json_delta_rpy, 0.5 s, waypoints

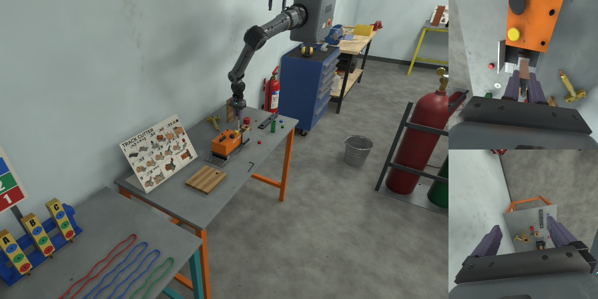R 340 -219 728, 0 0 -100, -100 0 0, 94. L 231 501 200, 0 0 -100, 100 0 0, 20. Base. Camera -602 1913 1079, 46 -68 -57, -84 -55 -1

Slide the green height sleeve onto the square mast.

{"right": {"position": {"x": 0.9, "y": 0.0, "z": -0.5}}, "left": {"position": {"x": 0.2, "y": 0.8, "z": -16.4}, "rotation": {"roll": 0.1, "pitch": 0.1, "yaw": 0.0}, "grip": 0.00}, "base": {"forward": 0.3, "left": 0.6, "turn_left": 0.0}}
